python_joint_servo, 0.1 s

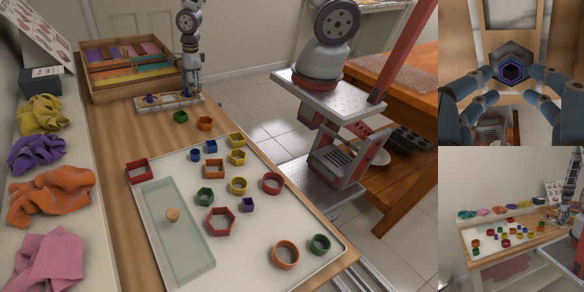R joints 39 39 122 0 19 56, 582 -288 892, 0 0 -100, -11 -99 0, 43, tips 18 -29 147, 18 29 147, -18 24 146, -18 -24 146. Torso joints 504. Base. Camera 914 527 1359, -37 -65 -67, -88 47 4
arm.servo_j([0.687, 0.683, 2.137, 0.004, 0.324, 0.986])
arm.gripper.move(0.043)
arm.move_thumb(0.018, -0.029, 0.147)
arm.move_index(0.018, 0.029, 0.147)
arm.move_middle(-0.018, 0.024, 0.146)
arm.move_ring(-0.018, -0.024, 0.146)
torso.move(0.504)
base.move(0.000, 0.000, 0.000)

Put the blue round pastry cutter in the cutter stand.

arm.servo_j([0.671, 0.634, 2.147, 0.003, 0.362, 0.945])
arm.gripper.move(0.041)
arm.move_thumb(0.018, -0.029, 0.146)
arm.move_index(0.018, 0.028, 0.146)
arm.move_middle(-0.018, 0.027, 0.146)
arm.move_ring(-0.018, -0.027, 0.147)
